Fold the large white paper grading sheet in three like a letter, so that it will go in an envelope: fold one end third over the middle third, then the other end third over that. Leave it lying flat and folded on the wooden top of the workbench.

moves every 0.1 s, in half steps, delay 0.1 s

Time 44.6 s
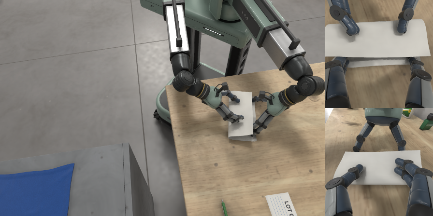C556 R550702379583553482487488402072t500455645i512544647m488544646e497665414 L565709375448585511526503596126t500578644i512428647m488423645e589655392

Lt500495502
R501500498500502500500
R506500497500504500500
R512500495
R515500495500506500500
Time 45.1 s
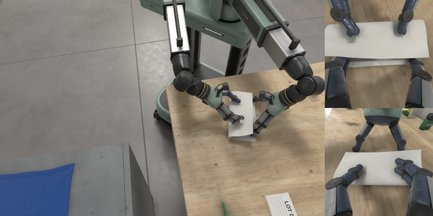C556 R550702378583553481485488402072t500455645i512544647m488544646e498665414 L565709375448585510526504597126t500578644i512428647m488423646e589655392

R512500495
Lt500495502m500505501
R503500499
hold
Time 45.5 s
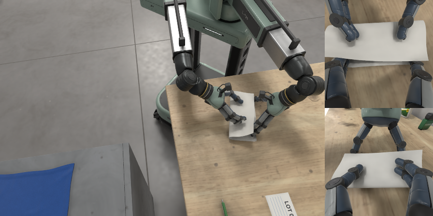C556 R552702378582553479483488402072t500455645i512544647m488544646e500665415 L565709375448585510526504597126t500578644i512428647m488423645e589655392

Lm500504502
hold
L497504501t500495502
L497494501
L497482501i500499500
L501470498
